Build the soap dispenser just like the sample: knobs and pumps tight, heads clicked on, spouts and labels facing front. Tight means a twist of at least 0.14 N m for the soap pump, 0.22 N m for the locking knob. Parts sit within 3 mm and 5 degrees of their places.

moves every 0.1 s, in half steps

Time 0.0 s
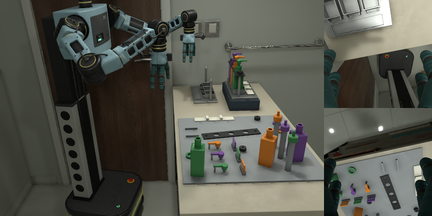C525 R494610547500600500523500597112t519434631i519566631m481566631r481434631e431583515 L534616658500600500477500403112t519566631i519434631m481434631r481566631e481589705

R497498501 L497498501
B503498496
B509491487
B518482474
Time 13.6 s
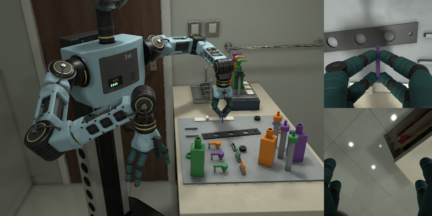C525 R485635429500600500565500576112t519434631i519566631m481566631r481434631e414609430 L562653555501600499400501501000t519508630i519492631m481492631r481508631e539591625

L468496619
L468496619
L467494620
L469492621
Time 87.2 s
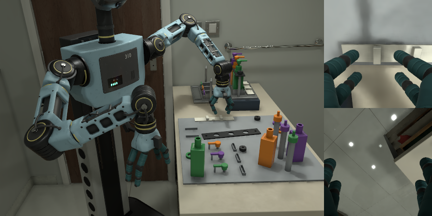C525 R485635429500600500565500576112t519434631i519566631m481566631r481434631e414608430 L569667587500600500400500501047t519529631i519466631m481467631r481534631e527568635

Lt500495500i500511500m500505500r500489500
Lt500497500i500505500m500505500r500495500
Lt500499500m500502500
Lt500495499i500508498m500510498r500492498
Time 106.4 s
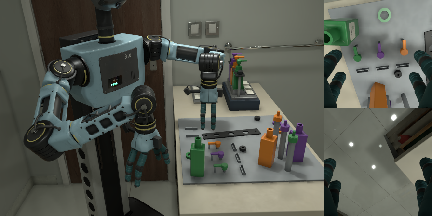C525 R484635429500600500565500576112t519434631i519566631m481566631r481434631e414608430 L537632496500600502516498599099t518557631i519443631m481443631r481557631e552593569

L435516399
L446536414496502500500
L464550440496502500500
L481552467
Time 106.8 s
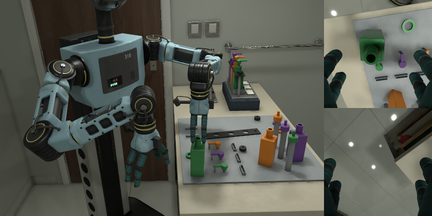C525 R484635429500600500565500576112t519434631i519566631m481566631r481434631e414608430 L528635481500600501517499599099t518557631i519443631m481443631r481557631e547593553

L493538486
hold
L499508502
hold
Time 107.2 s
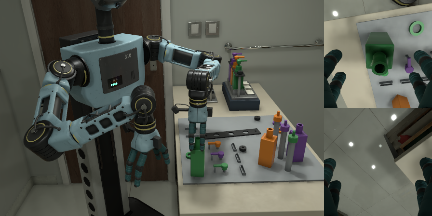C525 R484635429500600500565500576112t519434631i519566631m481566631r481434631e413608430 L527641478500600500517500598099t518557631i519443631m481443631r481557631e546595552

hold
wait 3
L500500504
L501500507
hold
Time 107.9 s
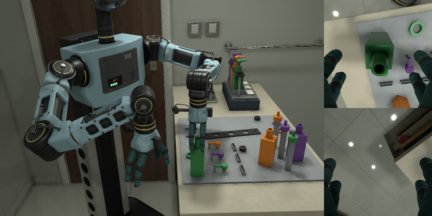C525 R484635429500600500565500576112t519434631i519566631m481566631r481434631e413608430 L527641478500600500517500598099t518557631i519443631m481443631r481557631e546595553

hold
hold
hold
L499508502t500490500i500510500m500511500r500490500
L497518501t500489500i500511500m500512500r500489500
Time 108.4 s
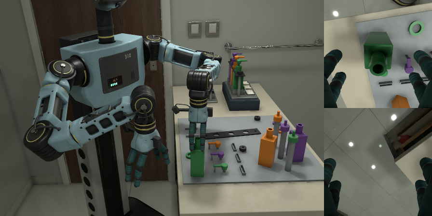C525 R484635429500600500565500576112t519434631i519566631m481566631r481434631e413608430 L527642479500600500517500598096t518556632i519444631m481444631r481555631e546596553

L497530503t500490500i500511500m500512500r500489500
L499538504t500499500i500503500m500503500r500498500
L498544506t500494500i500511500m500511500r500489500
L500546506t500499500i500503500m500504500r500497500
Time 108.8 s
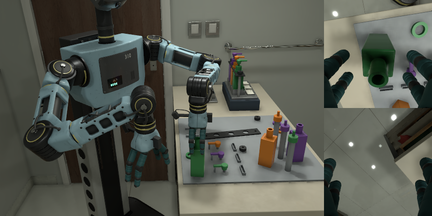C525 R484635429500600500565500576112t519434631i519566631m481566631r481434631e414608430 L527648479500600500517500598077t518547632i519454632m481455631r481546632e546598553

L499538504t500492500i500512500m500513500r500488500
L499528504t500500499i500498500m500497500r500502500
L499516502m500496500
hold
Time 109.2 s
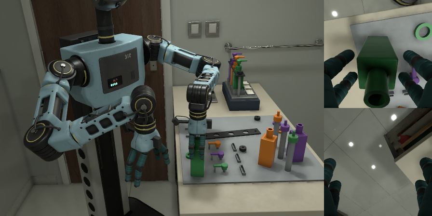C525 R484635429500600500565500576112t519434631i519566631m481566631r481434631e413608430 L527653479500600500517500598069t518543631i519458632m481459631r481541632e545601554

L499502502t500501500r500503499
hold
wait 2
Lt500495500i500504499m500505500r500495500
hold
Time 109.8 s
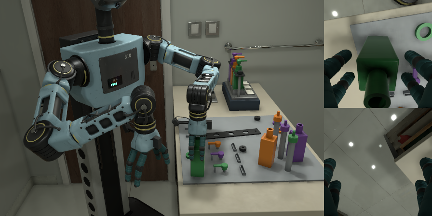C525 R484635429500600500565500576112t519434631i519566631m481566631r481434631e413608430 L527654479500600500517500598071t518543631i519456631m481457631r481543631e545601554

Lt500495500r500494500
Lt500495500i500505500m500505500r500495500
Lt500495500i500506500m500505500r500495500
Lt500495500m500505500r500495500
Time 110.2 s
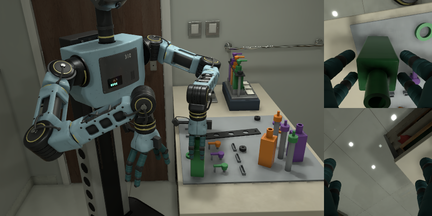C525 R484635429500600500565500576112t519434631i519566631m481566631r481434631e414608430 L527654479500600500517500598059t518537631i519462631m481462631r481537631e545601554

Lt500495500i500505500m500505500r500495500
Lt500495500i500505500m500505500r500495500
Lt500495500i500505500m500505500r500495500
Lt500495500i500505500m500505500r500495500
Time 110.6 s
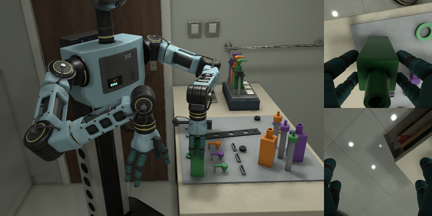C525 R484635429500600500565500576112t519434631i519566631m481566631r481434631e413608430 L527654479500600500517500598048t518531631i519467631m481467631r481532631e545601554

Lt500501500i500500501m500500499r500495500
Lt500496499i500507499m500507499r500494499
Lt500487497i500520495m500520495r500481495
Lt500479494i500532490m500532490r500470490
Lt500478493i500533488m500534488r500468488
Lr500468488
hold
Lt500479494
Li500533488
hold
L499496502
R499488502e502490501 L499488502e501484498
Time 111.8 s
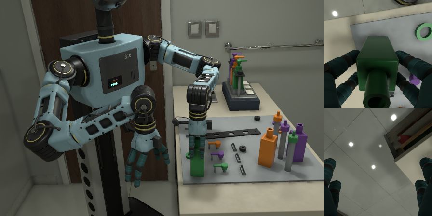C525 R484635429500600500565500576112t519434631i519566631m481566631r481434631e413608430 L527654479500600500517500598044t518529630i519469631m481469631r481529631e545601554

R499472502e502474501 L499472502e501468498
R499452504e504456500 L499452504e501452498
R499440504e504446500 L499438504e501446498
R499434504e506444500 L499432504e501442498
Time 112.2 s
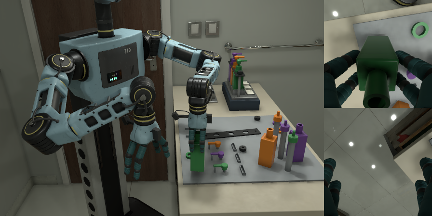C525 R484629429500600500565500576112t519434631i519566631m481566631r481434631e414602430 L527648479500600500517500598044t518529630i519469631m481469631r481529631e545595554

R499440504e504444500 L499436504e499442497
R499454504e501448503 L499450502e499448497
Re499466502 Le499466497
hold
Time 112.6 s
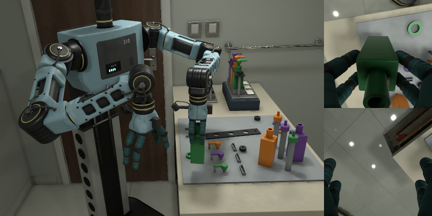C525 R484621429500600500565500576112t519434631i519566631m481566631r481434631e414594430 L527639479500600500517500598044t518529630i519469631m481469631r481529631e545586554

R499496502
hold
hold
hold
L509494521500496500500
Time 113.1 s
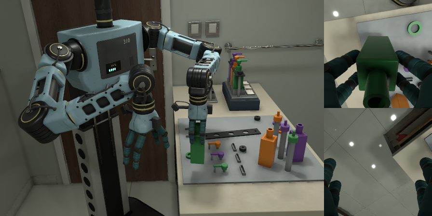C525 R484620429500600500565500576112t519434631i519566631m481566631r481434631e413593430 L527639479500600500517500598044t518529630i519469631m481469631r481529631e545585554

L521494539500490500500
L539496565500482500500
L551498583500476500500
L563498601500472500500
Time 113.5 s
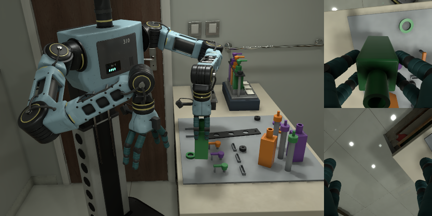C525 R484620429500600500565500576112t519434631i519566631m481566631r481434631e413593430 L531638485500600500511500599044t518529630i519469631m481469631r481529631e549586563

L571498612500468500500
L576496618502466501500
L577496621502464501500
L573494626502464501500e501476623
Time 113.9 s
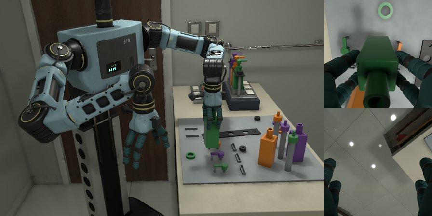C525 R485620429500600500565500576112t519434631i519566631m481566631r481434631e413593430 L543638503500600499493501600044t518529630i519469631m481469631r481529631e552585583

L569494629502462501500e491470626
L564494631502460501500
L560496631502460501500
L554498634502458501500
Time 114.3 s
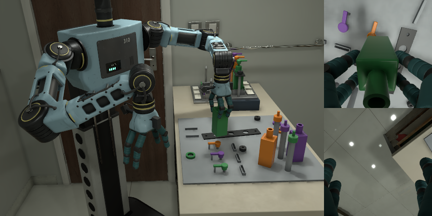C525 R485620429500600500565500576112t519434631i519566631m481566631r481434631e413593430 L556638528499600499468501595044t518529630i519469631m481469631r481529631e550580605

L548498633503458499500
L540498637503458499500
L531498639503458499500
L522496640500456500500
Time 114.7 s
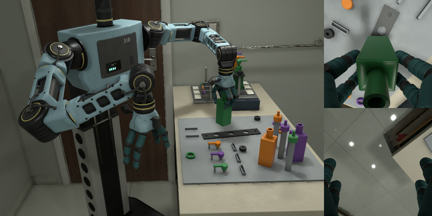C525 R485620429500600500565500576112t519434631i519566631m481566631r481434631e413593430 L564638550500600500446500584044t518529630i519469631m481469631r481529631e541573623

L514494639500456500500
L505494638500456500500
L499496637502456501500e415450567
L488496637502456501500e410454559
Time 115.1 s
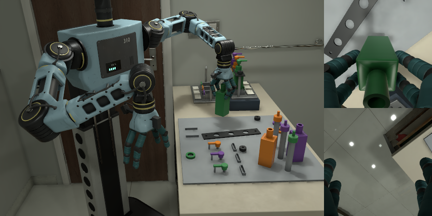C525 R485620429500600500565500576112t519434631i519566631m481566631r481434631e414593430 L566638574500600499426501567043t518529630i519469631m481469631r481529631e527563638

L480494636502458501500
L474494636502458501500
L468498636502460501500
L462498638502460501500
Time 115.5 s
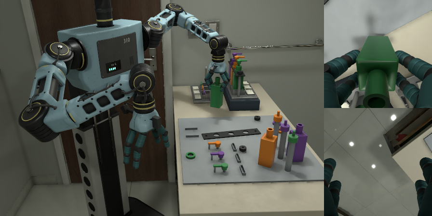C525 R485620429500600500565500576112t519434631i519566631m481566631r481434631e414593430 L563638597500600499412500547043t518529630i519469631m481469631r481529631e510555646

L458498638503462499500
L453494639503462499500e400468512
L452494636502462501500
L457496636500464500500
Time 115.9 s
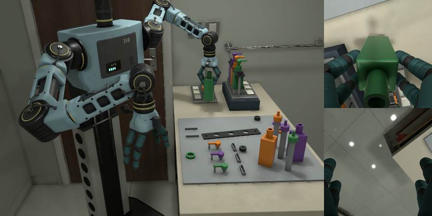C525 R485620429500600500565500576112t519434631i519566631m481566631r481434631e414593430 L556638621500600499403500526043t518529630i519469631m481469631r481529631e493549648

L465498637500468500500
L476500637502474501500
L484498638502480501500
L490498638502486501500
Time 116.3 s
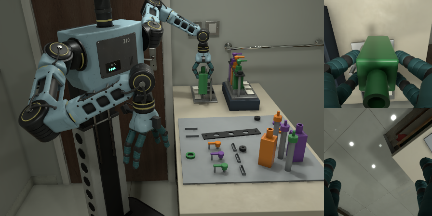C525 R485620429500600500565500576112t519434631i519566631m481566631r481434631e414593430 L552638644500600499400500510043t518529630i519469631m481469631r481529631e484548649

L497498639502488501500e493524506
L501498638503490499500
L506498636503492499500
L525500633503494499500
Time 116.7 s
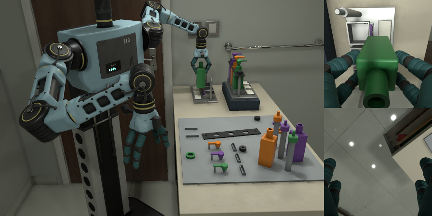C525 R485620429500600500565500576112t519434631i519566631m481566631r481434631e414593430 L552639667500600498400500503043t518529630i519470631m481469631r481529631e484552650

L541500628
L559500616
L563500601
L552510568
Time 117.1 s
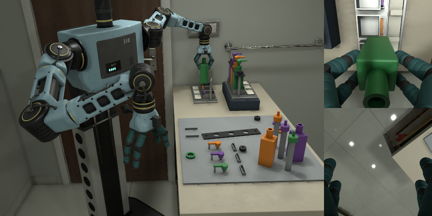C525 R485620429500600500565500576112t519434631i519566631m481566631r481434631e414593430 L559639686500600498400500501043t518529630i519470631m481469631r481529631e498561650

L533522541
L517520517
hold
hold
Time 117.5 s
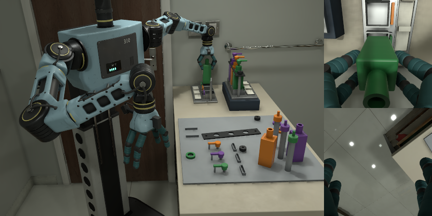C525 R485620429500600500565500576112t519434631i519566631m481566631r481434631e414593430 L565643694500600499400500501043t518529630i519470631m481469631r481529631e507566648

hold
hold
hold
hold
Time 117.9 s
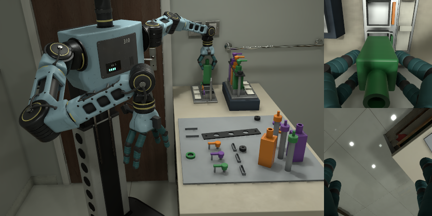C525 R485620429500600500565500576112t519434631i519566631m481566631r481434631e414593430 L565643693500600500400500502043t518529630i519470631m481469631r481529631e507566648

L497496497
L495494496
hold
L494496498
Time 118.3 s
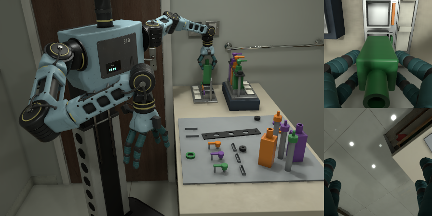C525 R485620429500600500565500576112t519434631i519566631m481566631r481434631e414593430 L565643693500600500400500502043t518529630i519470631m481469631r481529631e506566648

hold
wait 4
L497498497500498500500
hold
L496500499
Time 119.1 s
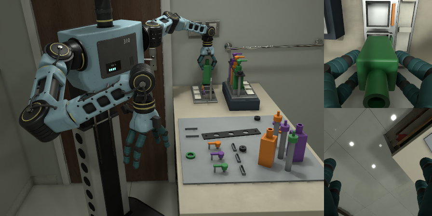C525 R485620429500600500565500576112t519434631i519566631m481566631r481434631e414593430 L565643693500600500400500501043t518529630i519470631m481469631r481529631e506566648

L496502499
L496502499
L498502499
hold
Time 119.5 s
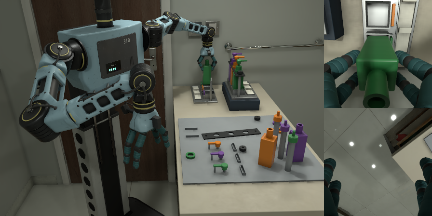C525 R485620429500600500565500576112t519434631i519566631m481566631r481434631e414593430 L565644693500600500400500501043t518529630i519470631m481469631r481529631e506566648

L497500501
L496502500t500480495i500533487
L496502500
L496502500
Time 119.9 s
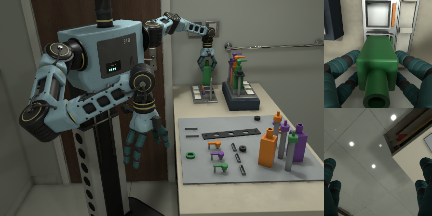C525 R485620429500600500565500576112t519434631i519566631m481566631r481434631e414593430 L565645693500600500400500501043t518529630i519470631m481469631r481529631e507567648

L496502499
L496504499
L496508499
L497510501
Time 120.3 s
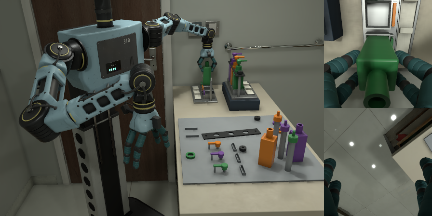C525 R485620429500600500565500576112t519434631i519566631m481566631r481434631e414593430 L565646693500600500400500501043t518529630i519470631m481469631r481529631e507567648

L497510501
L497510501
L498510499
L498510499
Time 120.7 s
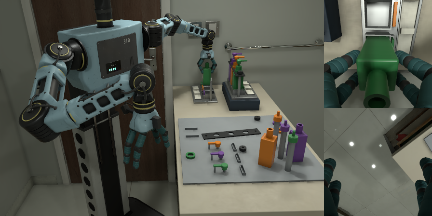C525 R485620429500600500565500576112t519434631i519566631m481566631r481434631e414593430 L565648693500600499400500501043t518529630i519470631m481469631r481529631e508569648

L498510499
L497510501
L498510499
L496508499
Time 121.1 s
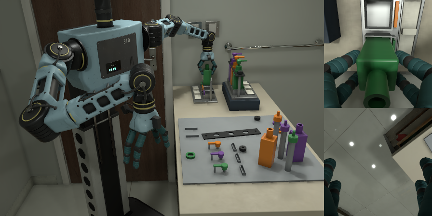C525 R485620429500600500565500576112t519434631i519566631m481566631r481434631e414593430 L565651693500600499400500501043t518529630i519470631m481469631r481529631e509570648

L496506499
L496504500
L496502500
L496502500
